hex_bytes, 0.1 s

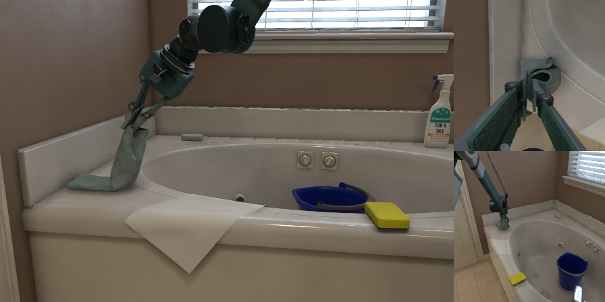R -256 159 1029, -60 76 25, 77 63 -9, 7. Camera 847, 0 23 97, 100 0 0

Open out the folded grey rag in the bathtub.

7FA8F281F84F7F7825F3A
